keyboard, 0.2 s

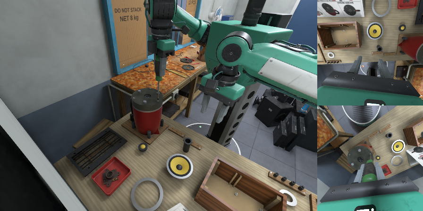R 12 236 532, 0 100 -1, 51 -1 -86, 29. L 186 305 360, 0 100 0, -63 0 78, 50. Base. Camera 602, 2 61 79, 100 -4 0

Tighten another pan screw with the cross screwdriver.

R> d1 f1 s1 e22 x29
